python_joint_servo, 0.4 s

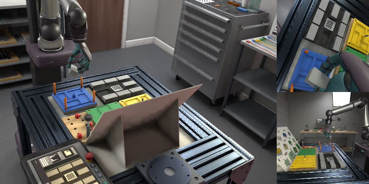R joints 8 17 8 92 1 66 -76, 493 -27 1014, -8 -54 -84, 25 80 -54, 28, tips 16 24 124, 22 67 125, 6 67 125, -10 43 56, -22 42 51. Torso joints 615. Base. Camera 1597 -443 1643, -69 49 -53, 53 84 9
arm.servo_j([0.135, 0.304, 0.138, 1.602, 0.009, 1.151, -1.328])
arm.gripper.move(0.028)
arm.move_thumb(0.016, 0.024, 0.124)
arm.move_index(0.022, 0.067, 0.125)
arm.move_middle(0.006, 0.067, 0.125)
arm.move_ring(-0.010, 0.043, 0.056)
arm.move_little(-0.022, 0.042, 0.051)
torso.move(0.615)
base.move(0.000, 0.000, 0.000)

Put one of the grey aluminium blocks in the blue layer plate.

arm.servo_j([0.366, 0.377, 0.179, 1.575, 0.297, 1.236, -1.746])
arm.gripper.move(0.013)
arm.move_thumb(0.018, 0.052, 0.115)
arm.move_index(0.022, 0.050, 0.120)
arm.move_middle(0.006, 0.055, 0.121)
arm.move_little(-0.021, 0.041, 0.052)
